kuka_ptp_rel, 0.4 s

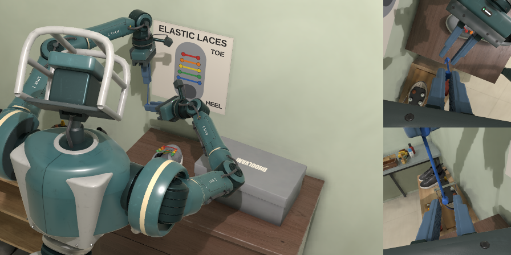R joints 65 13 -58 67 -74 46 -51, 597 107 198, 19 93 -31, 98 -20 0, 19. L joints 115 13 -109 45 -58 93 -50, 600 124 298, 2 -13 -99, -98 -17 0, 8. Torso joints 403. Base. Camera -767 -612 1113, 78 32 -54, 42 -91 7

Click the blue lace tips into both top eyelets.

R: PTP_REL {A1 0.01, A2 -0.04, A3 0.01, A4 -0.08, A5 0.04, A6 0.05, A7 -0.08}
R: GRIP(16.5)
L: GRIP(5.8)
